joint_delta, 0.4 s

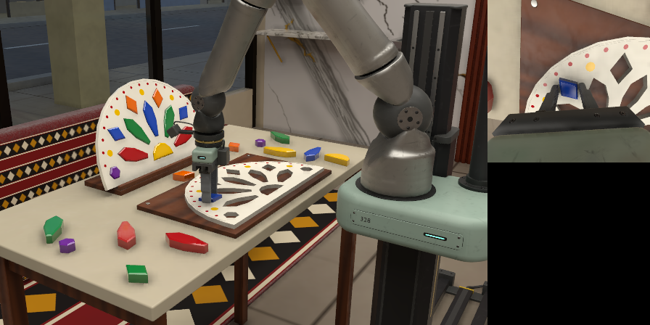R joints 57 32 -18 124 21 27 -20, 166 -394 36, 0 0 -100, -94 -33 0, 41. Torso joints 490. Base. Camera 1150 329 527, -80 -51 -32, -54 84 1

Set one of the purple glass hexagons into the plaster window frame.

R492490493498493512508500 B500500500
